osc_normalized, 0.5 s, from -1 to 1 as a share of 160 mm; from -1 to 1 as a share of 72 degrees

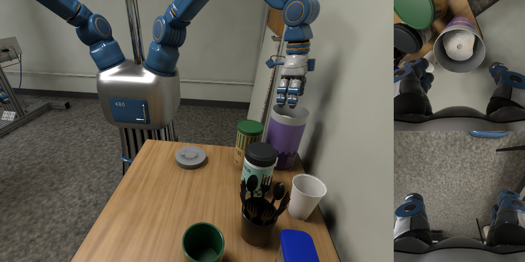R 513 -299 246, 0 0 -100, 0 100 0, 115, tips 0 -72 116, 15 70 117, -15 70 117. L 370 640 258, 14 12 -98, -86 50 -6, 96, tips 0 60 116, 15 -58 118, -15 -58 118. Camera 996 445 507, -83 -13 -54, -15 99 0

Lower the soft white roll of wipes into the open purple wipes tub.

[0.000, 0.000, 0.000, 0.000, 0.000, 0.000, -1.00, 0.000, 0.000, 0.000, 0.000, 0.000, 0.000, 0.000, 0.000, 0.000, -0.087, -0.152, 0.340, 0.000, 0.000, 0.000, -0.76, 0.000, -0.033, 0.010, -0.001, 0.034, 0.010, 0.005, 0.020, 0.005]
